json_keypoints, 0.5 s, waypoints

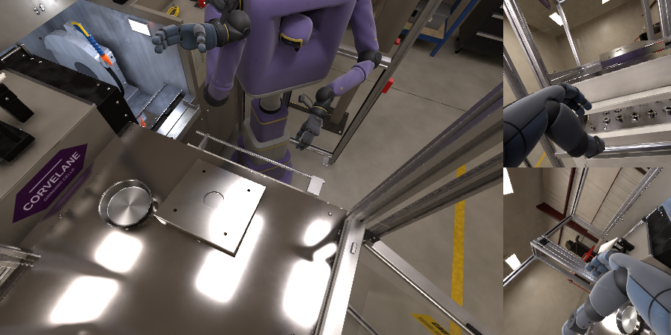R 368 -455 1652, 85 -49 17, -49 -87 -5, 83, tips 17 -11 104, 26 92 107, 7 92 107. L 452 -98 1217, 17 -54 -82, -85 33 -40, 49, tips 17 -8 105, 26 -73 106, 7 -73 106. Camera 890 -497 2013, -43 20 -88, 36 93 4
{"right": {"points": [265.9, -395.7, 1631.6, 393.6, -410.1, 1654.5, 343.1, -499.3, 1649.7], "thumb": [16.7, -10.8, 104.2], "index": [26.3, 91.7, 106.6], "middle": [7.2, 91.7, 106.6]}, "left": {"points": [431.7, -32.6, 1315.1, 422.9, -86.1, 1202.7, 482.0, -109.3, 1230.4], "thumb": [16.8, -7.8, 105.5], "index": [26.3, -72.7, 106.3], "middle": [7.2, -72.7, 106.3]}}

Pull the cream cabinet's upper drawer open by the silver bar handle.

{"right": {"points": [265.9, -395.8, 1631.4, 393.5, -410.2, 1654.4, 343.0, -499.4, 1649.7]}, "left": {"points": [479.8, -64.9, 1252.6, 482.0, -77.9, 1128.4, 528.4, -123.1, 1153.3], "thumb": [16.9, -7.5, 105.5], "index": [26.3, -72.5, 106.6], "middle": [7.2, -72.3, 106.7]}}
